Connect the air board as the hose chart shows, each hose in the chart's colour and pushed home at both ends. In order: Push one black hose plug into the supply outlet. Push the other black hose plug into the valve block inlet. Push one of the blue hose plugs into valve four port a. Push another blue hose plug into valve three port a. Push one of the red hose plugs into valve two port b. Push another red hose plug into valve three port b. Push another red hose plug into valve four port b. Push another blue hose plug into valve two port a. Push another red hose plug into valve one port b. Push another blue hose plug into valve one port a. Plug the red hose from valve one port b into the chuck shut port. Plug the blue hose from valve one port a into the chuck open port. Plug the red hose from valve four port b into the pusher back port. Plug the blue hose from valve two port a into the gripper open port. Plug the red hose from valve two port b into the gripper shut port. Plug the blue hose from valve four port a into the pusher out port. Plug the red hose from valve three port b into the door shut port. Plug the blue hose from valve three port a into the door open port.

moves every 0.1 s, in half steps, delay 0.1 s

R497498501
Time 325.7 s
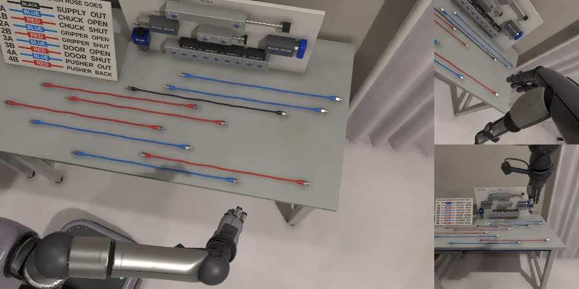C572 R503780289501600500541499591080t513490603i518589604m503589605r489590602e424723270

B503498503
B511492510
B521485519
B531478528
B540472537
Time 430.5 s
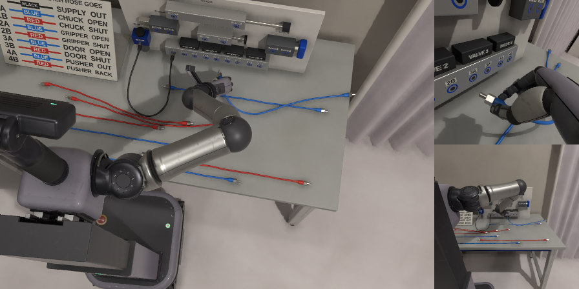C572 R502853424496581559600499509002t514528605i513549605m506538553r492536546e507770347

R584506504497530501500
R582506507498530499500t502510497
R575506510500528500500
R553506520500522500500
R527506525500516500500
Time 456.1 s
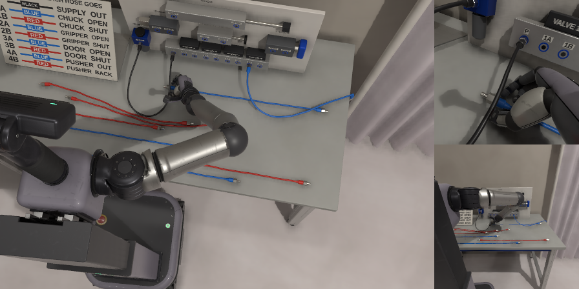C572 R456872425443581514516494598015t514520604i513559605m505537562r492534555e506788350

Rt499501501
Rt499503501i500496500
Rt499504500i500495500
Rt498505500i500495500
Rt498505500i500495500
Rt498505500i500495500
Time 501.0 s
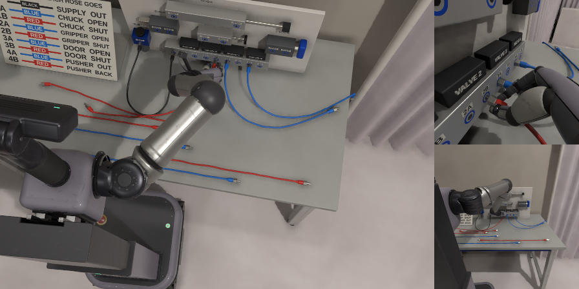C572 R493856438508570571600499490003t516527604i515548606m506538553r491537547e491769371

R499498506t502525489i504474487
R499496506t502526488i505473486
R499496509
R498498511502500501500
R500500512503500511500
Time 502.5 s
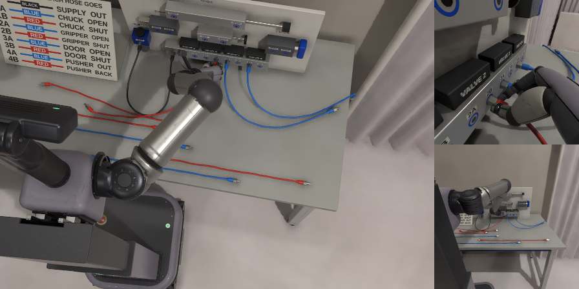C572 R494856440508570571599498490001t515529604i513548606m506538553r491537547e490769372

hold
R497500512
hold
hold
R497500505
R498500499t502519492i504478490
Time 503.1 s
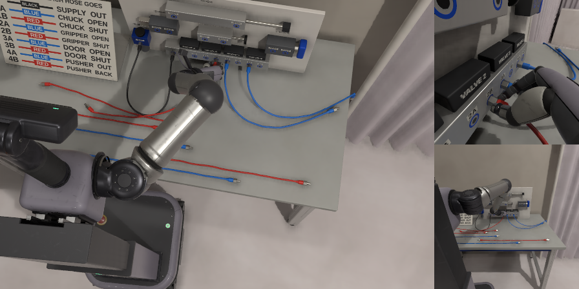C572 R494855440508570571599499490001t515529604i513548606m506538553r491537547e490769372

R498500496t501507498i501492497
R499498495t500499500i500501500
R497496493t500498500i500502500
R497494493t500497500i500503500
R497494493t500496500i500503500
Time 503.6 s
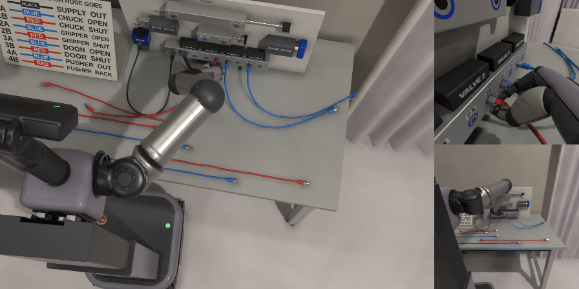C572 R493855439508570571600499491005t515526604i513551606m506538553r491537547e490769371

Rt498494500i499508499m500498503r500499504
Rt498496500i499506499m500498504r500497505
Rm500499506r500498505
Ri500501500r500499504
R499496497r500500504
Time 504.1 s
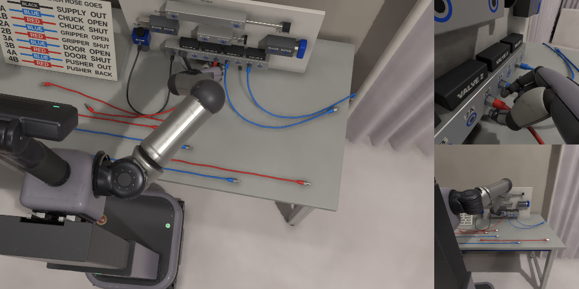C572 R493855439508570571600499490013t513522604i512558605m506536559r491534553e491768371

R497482486i500499500m500500502
R494468475500502500500m500500503
R486464461500510500500t500505500i501494499m500501502r500500499
R478468452500522500500t499500500i501500500m500500502r501500500
R471480448498532499500i500501500m499500501r500500501
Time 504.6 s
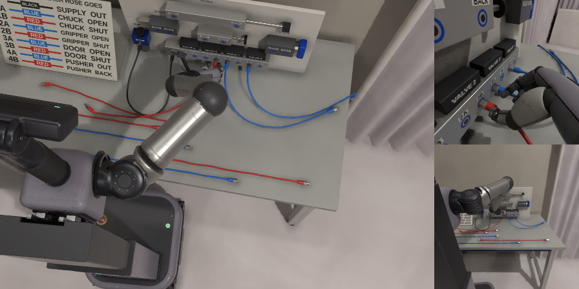C572 R491849432513570570598499483010t513523604i513556605m506536562r492534555e492765368

R466488447497538501500t499497501i499503501r500500501
R463494448497542501500i499502500
R461496449498542499500t500499500
R462496447498542499500
R462498450498542499500e481520524
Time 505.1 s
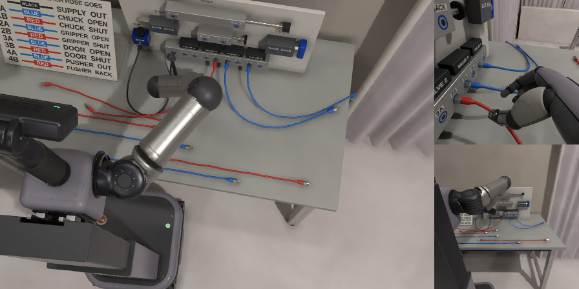C572 R485848421532571563590499456013t512521604i513558605m505536562r492534556e488765373

R462504454498542499500
R460512462498542499500
R458518465497542501500
R455518466497542501500e459524534
R455518466497542501500e453516535
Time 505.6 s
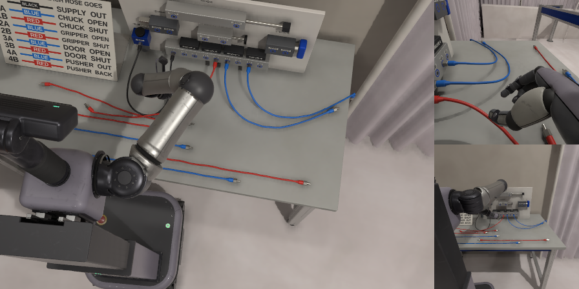C572 R477851412550572549571498430014t512521604i513558605m505536562r492534556e482771379

R455518466498542499500e447510534
R458518465498542499500e449510530
R458520465498542499500e450510526
R459518466497542501500e454510522
R459520466497542501500
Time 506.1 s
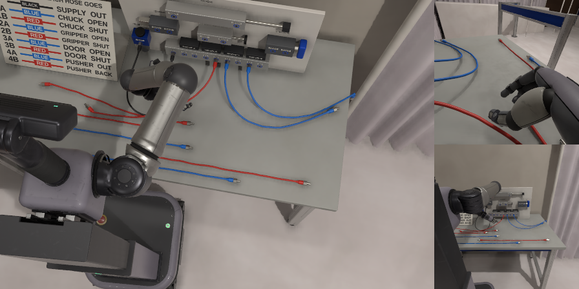C572 R468855404563572530546496411014t512521604i513558605m505536562r492534556e471774386

R459520466498542499500
R459520466498542499500
R459522466500542500500
R463522469499542502500
R480530472499542502500
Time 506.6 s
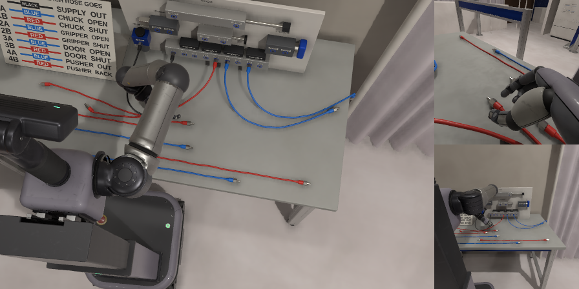C572 R459861396569572505512495401014t512521604i513558605m505536562r492534556e467780388

R498536476497540501500
R516540484498532499500
R524534491498524499500
R519522495500514500500
hold
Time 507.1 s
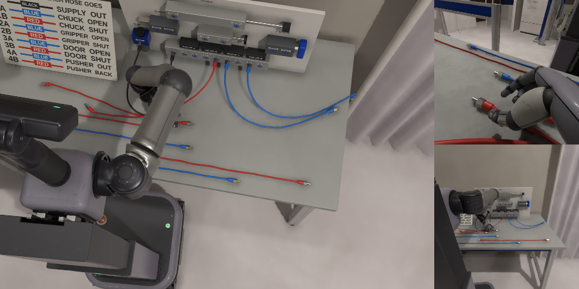C572 R462868393569572490492494400014t512521604i513558605m505536562r492534556e469787387

hold
hold
R514508499500504500500
R528516500500510500500
R532518498
R521516496
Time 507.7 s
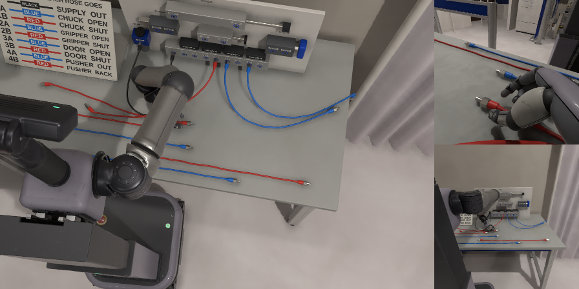C572 R466870393568572488488494401014t512521604i513558605m505536562r492534556e471788386

R508510498
R501506498
R498504499
hold
Rt499503500i500497500
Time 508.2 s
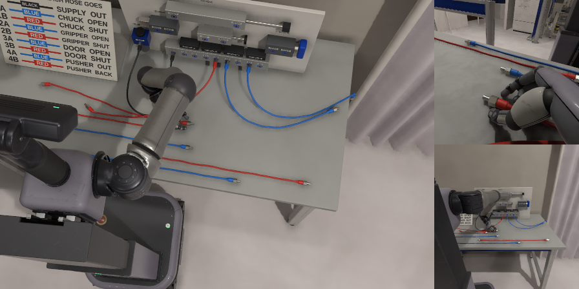C572 R467872392568572487487494401013t514521604i513558605m505536562r492534556e471789386

Rt499504500i500496500
Ri500496500
Rt498503500i500496500
Rt498503500i500496500
Rt498503500i500496500
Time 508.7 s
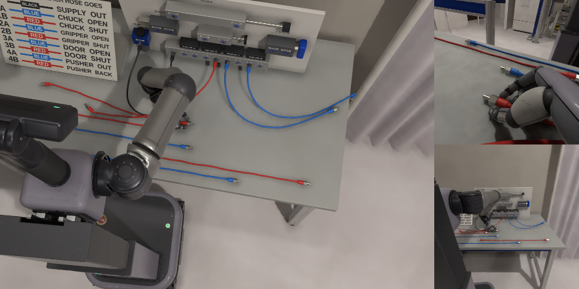C572 R467872392568572487487494401007t515525604i513553605m505536562r492534556e471789386

Rt498504500i501495500
Rt498504500i501495500
Rt498501500i500499500
Rt498504498i500496498r500500499
Rt498509497i501492497m501500498r500500497
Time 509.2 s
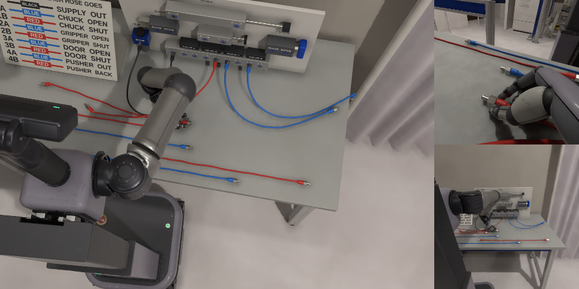C572 R467872392568572487487494401004t515526605i513550605m505536562r492534555e471789386

Rt499510497i502491497m501500497
hold
Rm500500497r500500498
R498496499m500500497r500500498
R498482499r500500498
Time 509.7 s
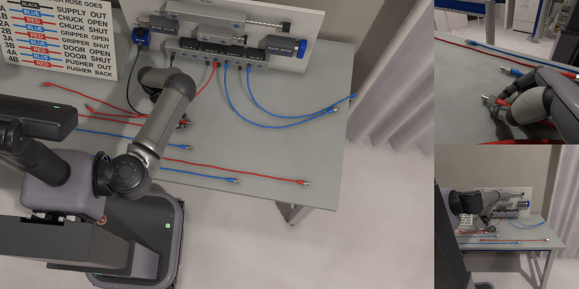C572 R467872392568572487487494401003t515527604i514549605m506536558r492534552e471789386

R500464500500498500500t499508498i500493498m500500497r500500498
R511452504500486500500t500505499i500496499r500500498
R527448509502474501500t501503499i500497499m500501498r500501499
R536450514502464501500m500501500
R539450516502460501500m500500501
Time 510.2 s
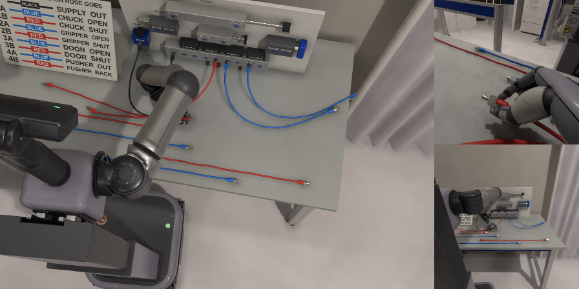C572 R471863394569573496500495400004t514527604i513550605m506537555r492535549e474781384

R539452516500458500500t500504499r500500501
R537452515501458498500
R537454515501458498500
R538460518502460501500
R540470524502460501500
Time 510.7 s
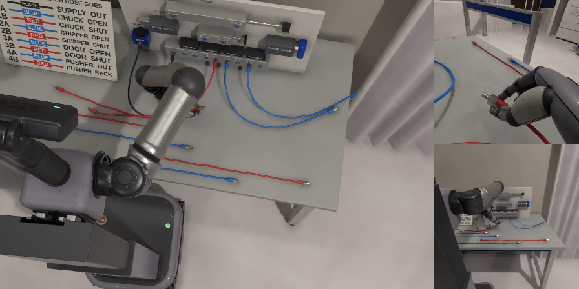C572 R480853399566573518531496405003t514527604i513550605m506537556r492535550e479770381

R539480528502458501500
R539486528501458498500
R539490528500458500500
R540492526502458501500
R542492527502458501500
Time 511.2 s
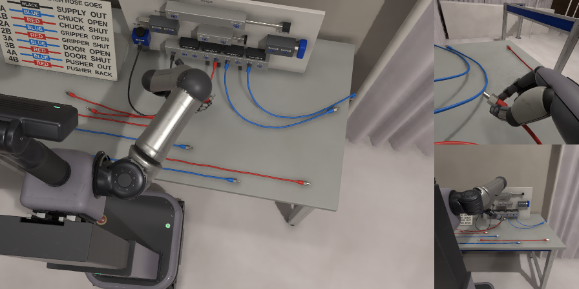C572 R489850406556573538559497420003t514527604i513550605m506537556r492535550e483765376

R540490526503458499500
R540490526503460499500
R540490526502460501500e533484464
R540490526502458501500
R541494529502458501500
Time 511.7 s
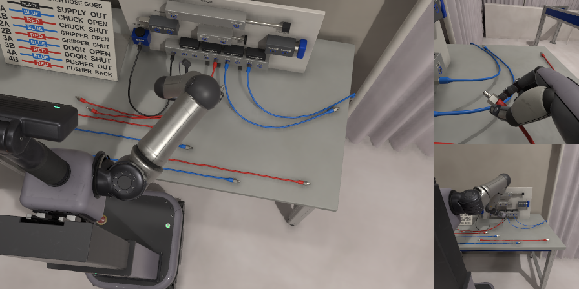C572 R499849413539573556583498445003t514527604i513550605m506537556r492535550e490761369

R542498532502458501500t501504499i500496499m500500501
R541508541502458501500
R542518551502458501500t501505499i501495499
R543528556502458501500t500506498i501494498m500501499r500500499
R542530558501460498500t500507498i501493498m500501498r500501498
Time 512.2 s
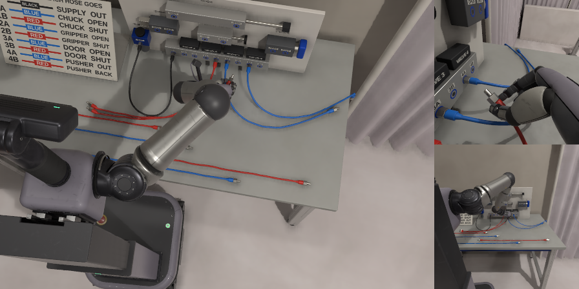C572 R508852424519572566596500473003t516528604i513549605m506537556r492535550e494761364

R531526553501470498500t499508498i501492497
R518518544500480500500t499509498i501491497m500500498r500501498
R506508529m500500498
Rt499507498i501493498
Rt499504499i500496499
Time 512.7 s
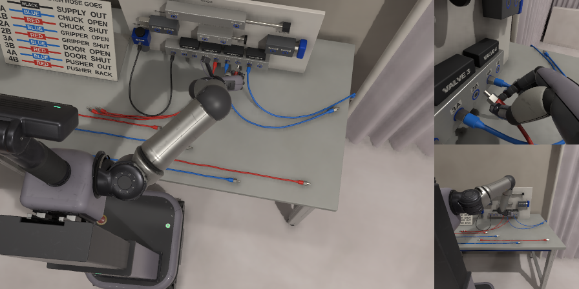C572 R511856431511573568599500485002t516528604i513549605m506538553r491536547e494764365

Rt499502499i500497499m500500501r500499501
Rm500499502r500499502
R498498499500498500500m500499503
R499496502490490501500r500500502
R500496504480482502500
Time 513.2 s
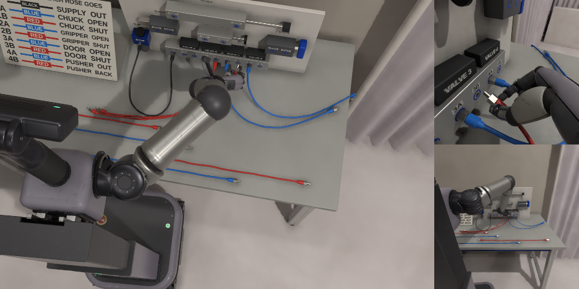C572 R511856431509573567599500487003t515527604i513549605m506537556r492535549e494764365

R500496507472476504500
R502496508471476506500
R501496505479484504500
R501498503
hold
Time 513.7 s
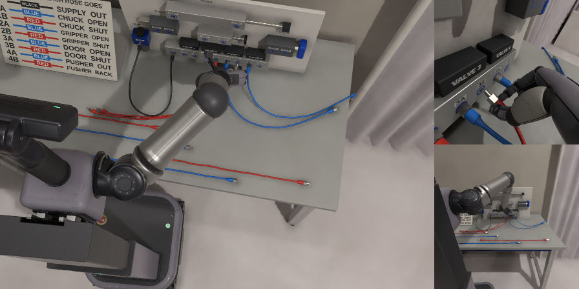C572 R512856432498584554600502501003t515527604i513549605m506537556r492535550e492759365

hold
hold
R496500502500498500500t499505499i501495499
R496504507t499506498i501494498r500500499
R497504510t499507498m500501499
R498500508i501493498
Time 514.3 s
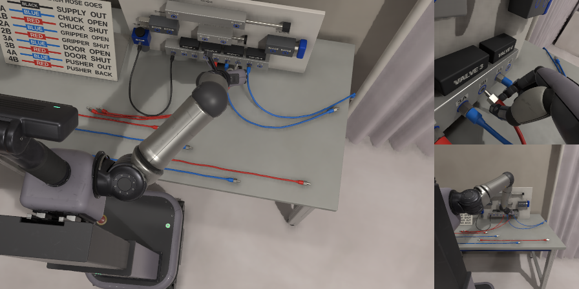C572 R511856433498584554600502501002t515527604i513549605m506537556r492535550e492760366

R500496507497498501500m500501498r500500499
R501494505496494500500
R503492507493492500500
R502492508493490500500t500508498
R501492510495492501500t501509498i502491497r500501499
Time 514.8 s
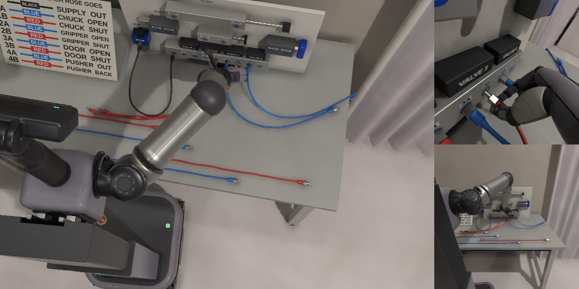C572 R512856434495586551600502505003t514528604i513549605m506538554r492535549e491759367

R498492511496494500500t502511497i502489496m500500499
Rt501512496i502488495r500501499
Rt501513495i502486494r500500499
R498496503t501515495i502485494
hold
